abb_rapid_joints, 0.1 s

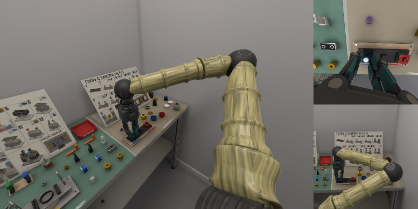R joints 141 58 47 129 -69 -78 63, 549 -269 58, -1 -1 -100, -7 -100 1, 26. Torso joints 420. Base. Head -41 31. Camera 118 -60 491, 64 -57 -51, -66 -75 0
MoveAbsJ [140.9,58.4,47.0,128.9,-68.8,-78.4,62.7], vmax, fine, tool0;
g_MoveTo 26.0;
Set_torso [420.3];
Set_base [0.0,0.0,0.0];
Set_head [-41.4,30.7];

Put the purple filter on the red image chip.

MoveAbsJ [141.7,58.2,47.3,128.5,-67.7,-79.1,62.3], vmax, fine, tool0;
g_MoveTo 30.9;
Set_head [-41.3,30.8];
